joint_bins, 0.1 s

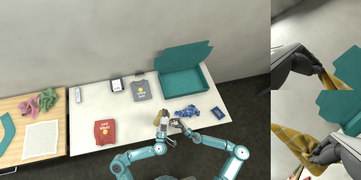R joints 117 58 -97 121 152 23 33, 625 -72 193, 16 98 14, 99 -16 -1, 0, tips 15 39 125, 22 50 126, 3 48 126. L joints 138 19 -73 98 27 -68 72, 659 -25 406, 84 -28 -47, -45 15 -88, 0, tips 15 -39 126, 21 -49 125, 4 -48 126. Torso joints 72. Base. Camera 399 162 1344, 43 -3 -90, -18 -98 -5

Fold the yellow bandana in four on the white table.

128 128 128 128 128 128 128 0 128 128 128 128 128 128 128 128 128 128 128 128 128 128 128 128 1 128 128 128 128 128 128 128 128 128 128 128 128 128
